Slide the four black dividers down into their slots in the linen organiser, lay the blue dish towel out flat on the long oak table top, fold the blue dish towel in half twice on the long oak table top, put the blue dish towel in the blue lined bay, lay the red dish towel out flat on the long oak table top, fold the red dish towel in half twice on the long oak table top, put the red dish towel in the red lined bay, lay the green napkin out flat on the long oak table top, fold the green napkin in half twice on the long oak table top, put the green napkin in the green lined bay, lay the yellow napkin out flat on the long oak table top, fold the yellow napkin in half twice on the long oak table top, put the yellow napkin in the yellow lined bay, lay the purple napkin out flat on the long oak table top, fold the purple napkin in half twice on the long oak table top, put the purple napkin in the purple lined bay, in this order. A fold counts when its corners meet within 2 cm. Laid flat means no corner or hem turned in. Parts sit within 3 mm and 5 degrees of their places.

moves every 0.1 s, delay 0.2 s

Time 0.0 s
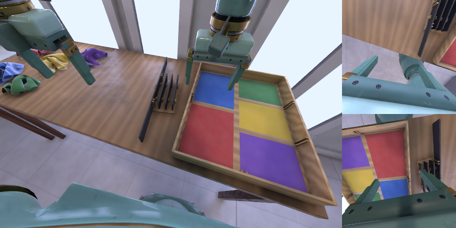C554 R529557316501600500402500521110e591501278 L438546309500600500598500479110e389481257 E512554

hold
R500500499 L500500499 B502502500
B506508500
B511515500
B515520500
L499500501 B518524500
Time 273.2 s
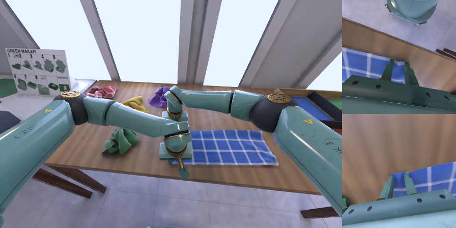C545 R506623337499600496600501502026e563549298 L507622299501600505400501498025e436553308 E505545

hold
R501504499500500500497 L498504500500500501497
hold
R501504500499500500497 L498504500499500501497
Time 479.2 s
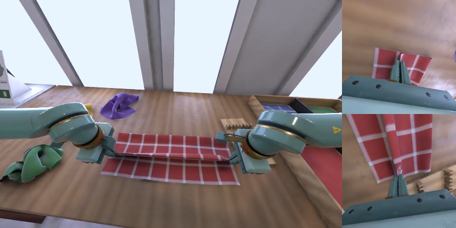C542 R556599297501598519504481598002e624529269 L448599304502598520507480598003e380532270 E500542

R501499513500498500500 L501500508501499500500 B488507494
R502500515 L501500510500498500500 B487507493
R503500515500499500500 L501499510 B486507493
R503499515 L501499510 B486507493
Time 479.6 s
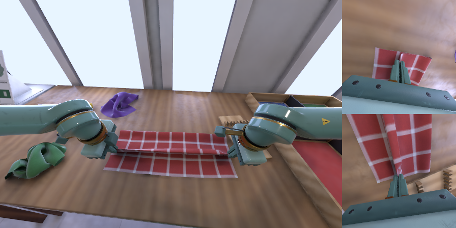C542 R557599303500598520502480598002e624529270 L448600308502598521505479598003e381532272 E500542

R502499516501499500500 L501499510501499500500 B486508493
R501499516501498500500 L501500511501498500500 B486508493
R501499515 L501500510 B487507493
R502500513500499499500 L501499509500499501500 B488506494
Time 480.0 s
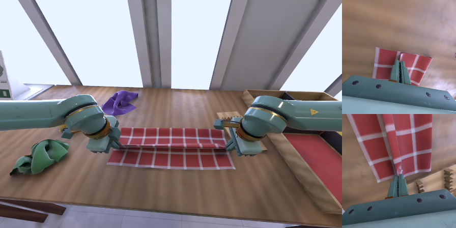C542 R558599310500598520500480598002e623529271 L449599313501598520504479598003e383532274 E500542

R502500513 L501499509500499501500 B489506495
R501500511500499500500 L501499508500499500500 B490506495
R501499509 L500499506 B491505495
R502499508501499500500 L501499505501499500500 B492504496
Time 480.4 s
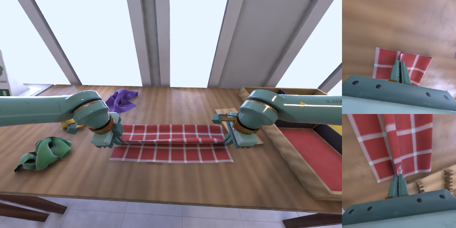C542 R558599317500598520498480598002e621529273 L450600317500598520502480598003e385532276 E500542

R501499506 L501499504 B494503497
R501500504 L500500503 B496502498
hold
hold
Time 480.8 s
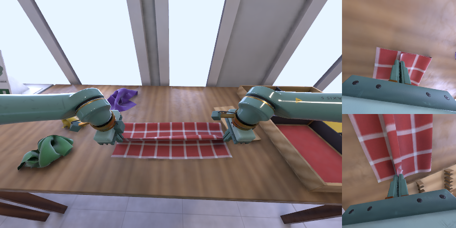C542 R558599320499598520497480598002e620529274 L450599320500598521500479598003e386532278 E500542

hold
R500500499501500500500 L500500499501500500500
R500502497502500500500 L499501498503500500500
R500504495505500500500 L498503496505500500500
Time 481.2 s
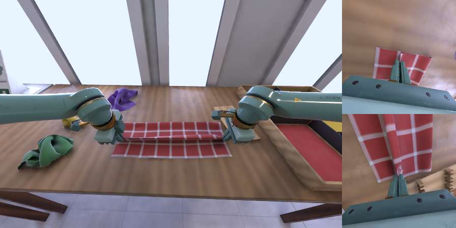C542 R559599321499598520497480598002e620529274 L450600320500598521500479598003e386532277 E500542

R500505495507500500500 L498504494506500500500
R500505493507500500500 L498504493507500501500
R500506493507500500500 L498504493508500501500
R500506493508500500500 L499504493507500500500
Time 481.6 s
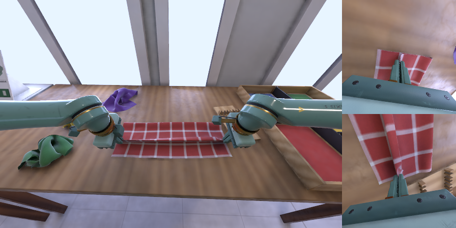C542 R558601319499596528497472596002e622530273 L450601319501596528500472596003e384533276 E500542

R500505493508500500500 L499504492507500500500
R500504492506500500500 L499504492507500500500
R500504492505500500500 L499504492506500500500
R500503494504500500500 L499503494504500500500
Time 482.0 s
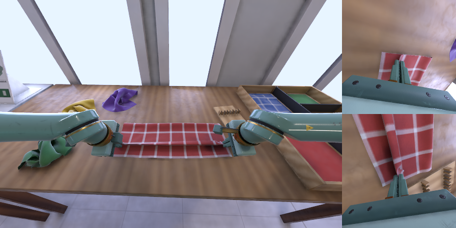C542 R558603316499592538497462592002e624533270 L449603315500592539501461592003e382535274 E500542

R500501496503501500500
L500500499
L500500499
hold
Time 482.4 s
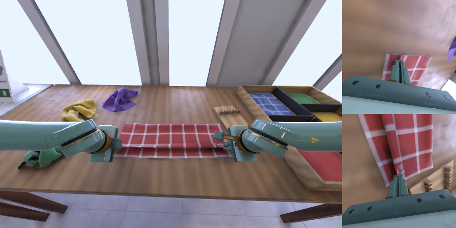C542 R558604314499590543498457590002e625534269 L449604314501590543501457590003e381536272 E500542

L499500499501500500500
hold
hold
R501499499500500500514 L500499500500500500515
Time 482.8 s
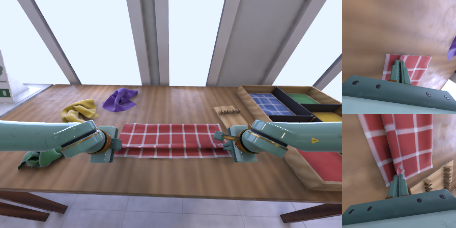C542 R558605314499590543498457590002e625534269 L449604314501590544501456590003e381536272 E500542

L499498500500500500513
R501498499 L499497499
R500497498 L500497499
L500497499
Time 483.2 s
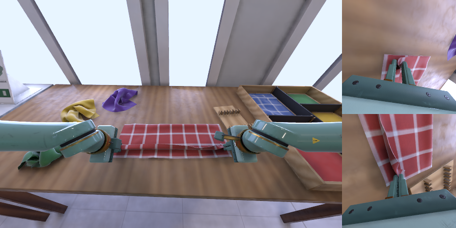C542 R558604314499590543498457590002e625534269 L449604314501590544500456590016e381536272 E500542

hold
L500499499
R500499500
hold
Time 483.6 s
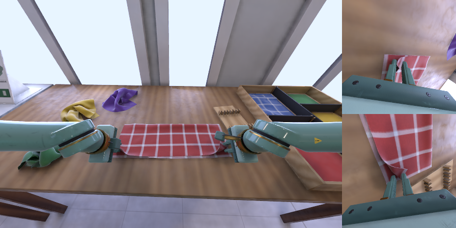C542 R558604314499590543498457590016e625534269 L449603313501590544500456590016e381536272 E500542

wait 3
R500497498 L500497498
R500495496 L500495497499500501500
R500491494499500500500 L500491494
R499487493497500499500 L500487492498500500500
R498485491496500499500 L500485491496500500500
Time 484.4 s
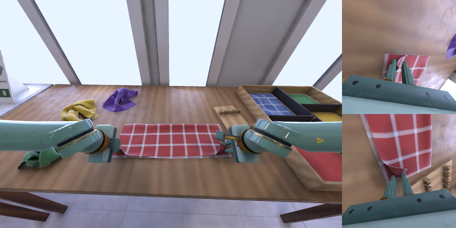C542 R558603313499590543498457590016e626534268 L449602313500590543501457590016e381535272 E500542

R498485491495500500500 L500484492494500500500
R500485494491500500500 L500484494491500500500
R501484497489500500500 L499483496489499500500
R500484498488500500500 L500484498488500500500
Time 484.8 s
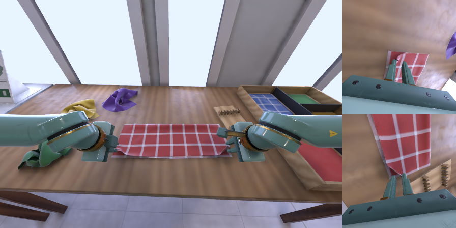C542 R558597310499592538497462592016e626530267 L449596309500592538501462592016e380532271 E500542

R500485498489500499500 L500485498489500500500
R499489498491500499500 L501488498492500500500
R499493498494500500500 L501493497495500500500
R500496499 L500497498497500500500
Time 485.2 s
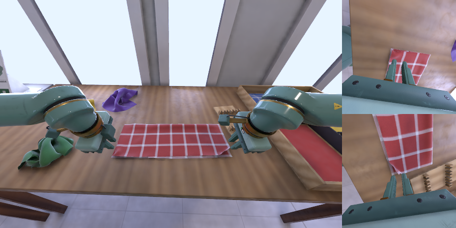C542 R558590308500598522497478598016e624526268 L449589308500598522501478598016e381528271 E500542

hold
hold
hold
R500501501499500500484
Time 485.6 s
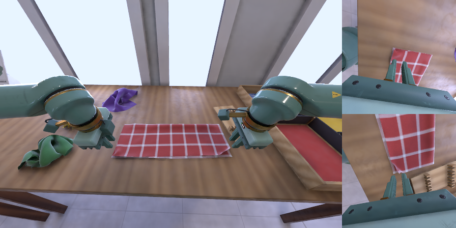C542 R558588308500599517497483599016e623525269 L449588307500599517500483599016e382527272 E500542

R501502502
R501504505497500500500
R500506507496500500500
R500507509495500500500
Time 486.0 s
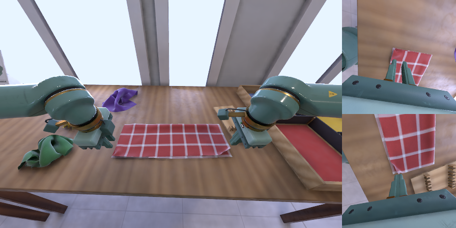C542 R558589309500599515497485599000e623525270 L449588307500599517500483599016e382527272 E500542

R501507510495501500500e493498508
R500507509495501500500
R499506509496500500500
R499506510496500500500
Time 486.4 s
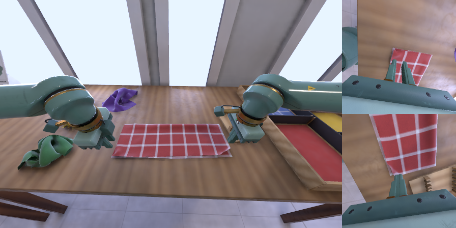C542 R558592313500600507498493600000e621525273 L449587307500599517500483599016e382526272 E500542

R500507509495501500500
R500509506
R501511502498500500500
R501511500
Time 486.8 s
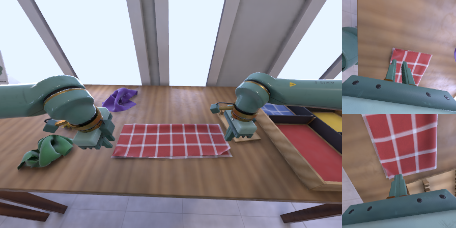C542 R558595317500600500499500600000e617526277 L449587307500599517500483599016e382526271 E500542

R500512499
R500512497
R501511496
R501508492
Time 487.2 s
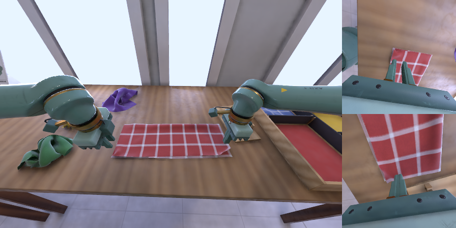C542 R558601317500600499499501600000e616528278 L449587307500599517500483599016e382526271 E500542

R501504488
R501502486
R501502486
R501503487
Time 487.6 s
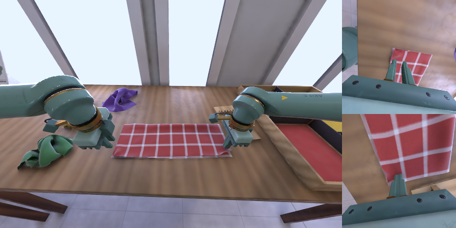C542 R558604313500600499499501600000e618530277 L449587307500599517500483599016e382526271 E500542

R501503489
R500504493
R500504497
hold
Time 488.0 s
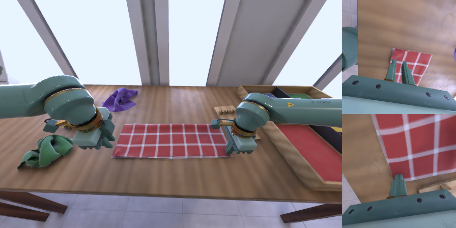C542 R559605309500600499499501600000e620531275 L449587307500599517500483599016e382526272 E500542

R500502498
hold
hold
R500497499
R500491499
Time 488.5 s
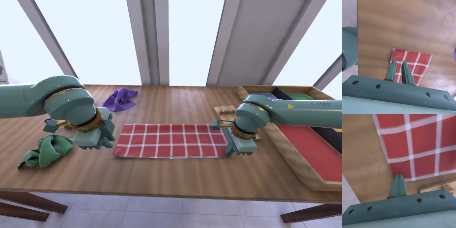C542 R559606308500600500499500600000e620532275 L449587307500599517500483599016e382527272 E500542

R500482500
R500475500
R499472499 L500499499
R499472499
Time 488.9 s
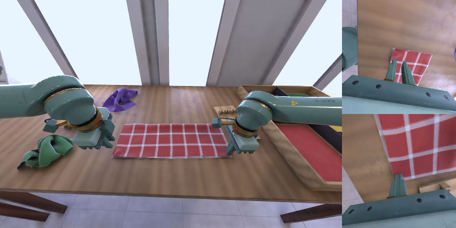C542 R559602308500600499499501600000e620530274 L449587307500599517500483599016e382526271 E500542

R499478500
R499486500
R499493500
hold
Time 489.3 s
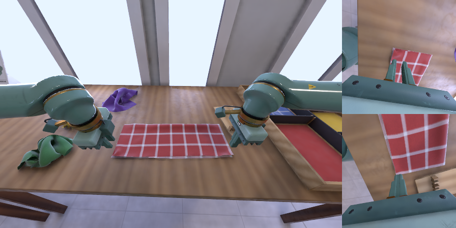C542 R558591308500600499499501600000e621525273 L449587307500599517500483599016e382526272 E500542

hold
hold
R496500499500502500534 L500499503500498500518
R490500498501505500500 L500499507499495500500
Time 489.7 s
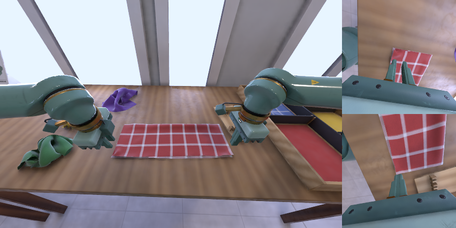C542 R558589308500600499499501600000e620524273 L449587307500599517500483599016e382526272 E500542

R482500498501510499500 L501499512498491499500
R475501497500514499500 L503498517497487499500e510496510
R470502496500515500500 L503499520496484499500
R469502496501516501500 L503500519496484498500
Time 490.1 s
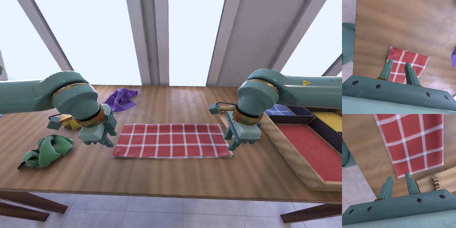C542 R552590308501600500510500600034e618524276 L449587312500599515490485598034e383527273 E500542

R469503496501517500500 L503500519496484498500
R468502496501517500500 L503498521497484499500
R469501495501516500500 L503498521497484499500
R470500495501516500500 L503499520497484499500
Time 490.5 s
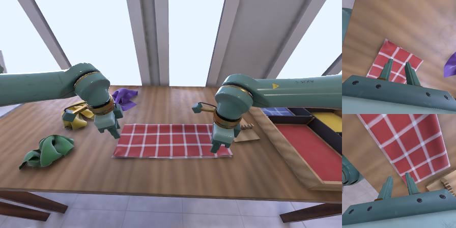C542 R539592307501600500534499594034e608525284 L451588321499600508466492594034e389527279 E500542

R469501496501517500500 L505500518497484498500
R469502496501517501500 L506501515497484498500
R469501495501516501500 L507502511497484499500
R468500495501516500500 L509501507498484499500
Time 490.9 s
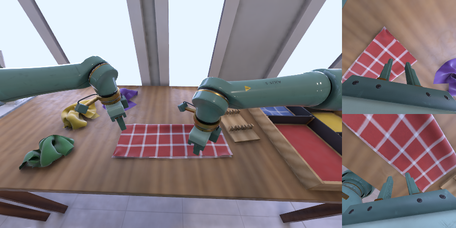C542 R525592305502600501557498582034e596527292 L453588330500600502444498583034e395528284 E500542

R468501496501516500500 L510501504499483499500
R468502496501516500500 L510503503500483500500
R469502496501517500500 L511503502500484500500
R469502496501517500500 L511503500500484499500
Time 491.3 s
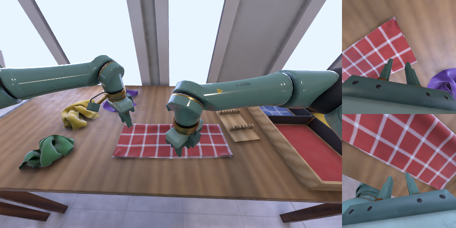C542 R511593303503600502575497566034e583529297 L457589333501600499425502566034e399529288 E500542

R469501495501516501500 L512504499499483499500
R469500494501516501500 L513504499499483499500
R470501495501516500500 L513504500499484499500
R469502496501516500500 L513505500500484499500
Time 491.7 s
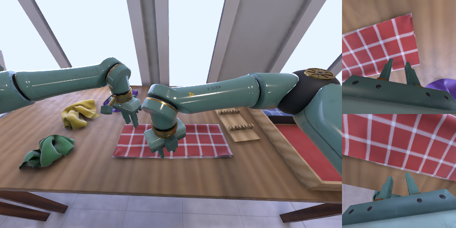C542 R497594302503600502589496545034e569531300 L462591333502600498411503545034e403532290 E500542

R469501496501516500500 L513504500500483499500
R469500496501516500500 L514504500499483500500
R470501496501516500500 L514504500499484500500
R472501496501515501500 L512504500500486499500
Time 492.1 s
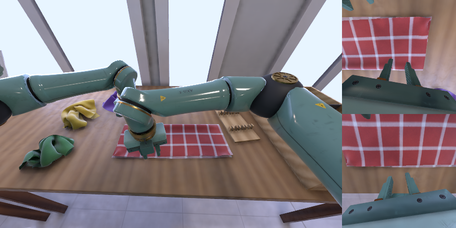C542 R484595300505600502598495521034e555533300 L467593334504600498402505521034e406535292 E500542

R479501497501511501500 L509503500500489499500
R486500498500507500500 L506501500500493500500
L504500500500497500500
hold
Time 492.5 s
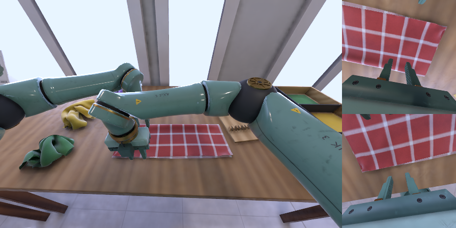C542 R473595299505600502600495502034e543535298 L472595334505600498400505501034e410537294 E500542

R500500499501500501500 L500499499
hold
L500499499
R500499500 B500501500
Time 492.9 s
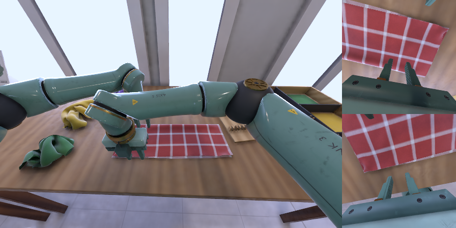C542 R472595298505600502600495500034e541535298 L473595334505600498400505500034e410537294 E500542

B502506500
B506516500
B511526499
B514534499
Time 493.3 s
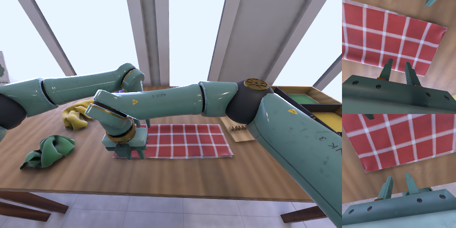C542 R472595299504600502600496500034e542535298 L473594334505600498400505500034e410537294 E500542

B515537499
B514536499
B513533500
B510525500
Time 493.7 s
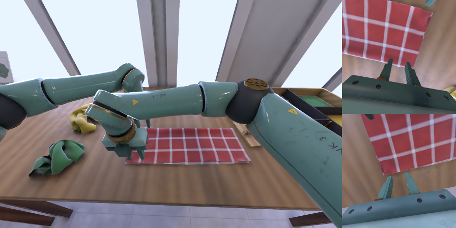C542 R472595299504600502600496500034e544535297 L473595334505600498400505500034e412537293 E500542

B506514500
hold
hold
hold
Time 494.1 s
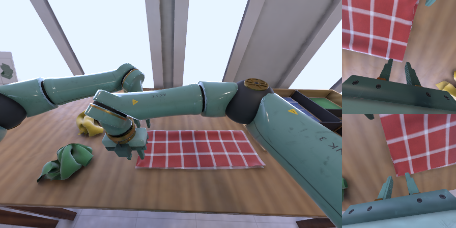C542 R472595298505600502600495500034e542535298 L473595334505600497400505500034e411537294 E500542

hold
hold
hold
R500503499 L500503499
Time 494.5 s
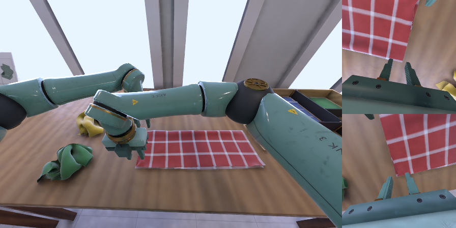C542 R472595299504600502600496500034e542535298 L473595334505600498400505500034e410537294 E500542

R500507499 L500507500
R501512498 L501512500
R502515498 L502515500
R501513499 L501514499
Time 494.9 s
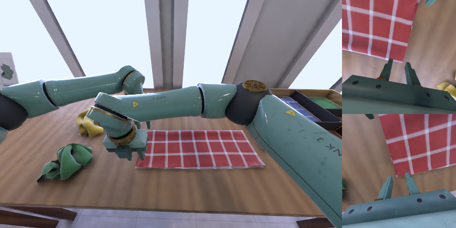C542 R472597298504600502600496500034e542536298 L473597334505600498400505500034e410538294 E500542

R500508500 L500510499
R500504499
hold
hold
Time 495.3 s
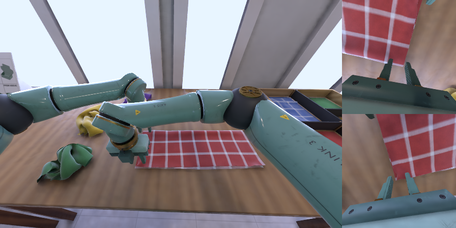C542 R472602298504600502600496500034e542540298 L473602334505600497400505500034e411542295 E500542

hold
R500500500500500500503 L500500500500500500503
R500502500 L500502500
R501504500 L500504500
R501505500 L500505501
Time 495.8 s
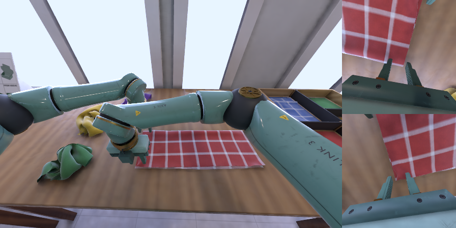C542 R472603298504600502600496500037e542540298 L473603334505600498400505500036e410542295 E500542

R500505500 L500505501
R500505501 L500506501
R500506500 L500506500
R500506500 L500505500
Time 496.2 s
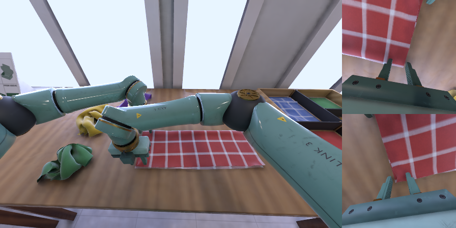C542 R473605298504600502600496500037e542541298 L473605335505600497400505500037e411543295 E500542

R500504500 L500503500
R500502499 L500502499
hold
hold
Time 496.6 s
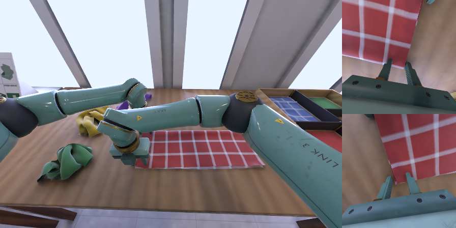C542 R472607299504600502600496500037e542543298 L473607335505600498400505500037e411544295 E500542

R500502500500500500497 L500501499500500500497
R500502500500500500508
R500502500500500500497 L501501499500500500497
hold
R500502500500500501497 L500501499499500500497
